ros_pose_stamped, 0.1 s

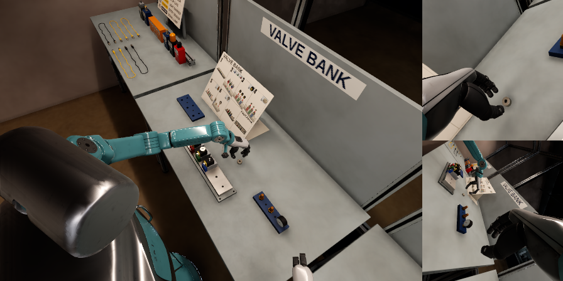R 481 -260 172, 50 18 -85, 45 78 44, 30, tips 15 24 125, 24 69 125, 6 69 125. L 599 241 66, -1 0 -100, -99 17 1, 31, tips 16 -24 124, 24 -70 125, 6 -70 125. Base. Camera 182 -229 977, 30 53 -79, 87 -49 0
right_pose: {position: {x: 0.4807, y: -0.2599, z: 0.1722}, orientation: {x: 0.285, y: 0.917, z: 0.169, w: 0.220}}
right_gripper: {position: 0.0298}
right_thumb: {thumb_x: 0.0151, thumb_y: 0.0242, thumb_z: 0.1248}
right_index: {index_x: 0.0238, index_y: 0.0691, index_z: 0.1254}
right_middle: {middle_x: 0.0064, middle_y: 0.0691, middle_z: 0.1253}
left_pose: {position: {x: 0.5994, y: 0.2412, z: 0.0662}, orientation: {x: 0.646, y: -0.764, z: -0.002, w: 0.002}}
left_gripper: {position: 0.0311}
left_thumb: {thumb_x: 0.0155, thumb_y: -0.0239, thumb_z: 0.1239}
left_index: {index_x: 0.0241, index_y: -0.0702, index_z: 0.1252}
left_middle: {middle_x: 0.0061, middle_y: -0.0699, middle_z: 0.1249}
base: {forward: 0.0000, left: 0.0000, turn_left: 0.000}

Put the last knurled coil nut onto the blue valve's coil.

right_gripper: {position: 0.0300}
right_thumb: {thumb_x: 0.0147, thumb_y: 0.0240, thumb_z: 0.1244}
right_index: {index_x: 0.0235, index_y: 0.0694, index_z: 0.1256}
left_pose: {position: {x: 0.6061, y: 0.2342, z: 0.0491}, orientation: {x: 0.694, y: -0.720, z: 0.000, w: -0.001}}
left_gripper: {position: 0.0310}
left_thumb: {thumb_x: 0.0157, thumb_y: -0.0238, thumb_z: 0.1238}
left_index: {index_x: 0.0241, index_y: -0.0695, index_z: 0.1252}
left_middle: {middle_x: 0.0058, middle_y: -0.0691, middle_z: 0.1248}
